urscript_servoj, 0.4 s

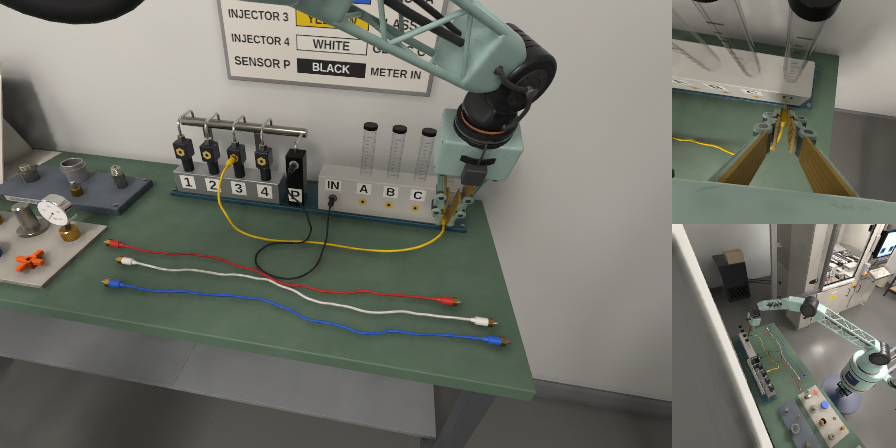R joints 52 63 49 19 56 -61, 797 -826 72, 34 0 -94, 1 -100 0, 12. Torso joints 129. Base. Camera 160 -681 508, 78 11 -61, 16 -99 3
servoj([0.9029, 1.1057, 0.8570, 0.3269, 0.9849, -1.0638])
rq_move(238)
set_torso([0.129])
set_base([0.000, 0.000, 0.0000])

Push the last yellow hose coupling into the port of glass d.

servoj([0.8951, 1.1263, 0.8083, 0.3158, 1.0141, -1.0448])
rq_move(255)
set_base([0.000, 0.000, 0.0003])
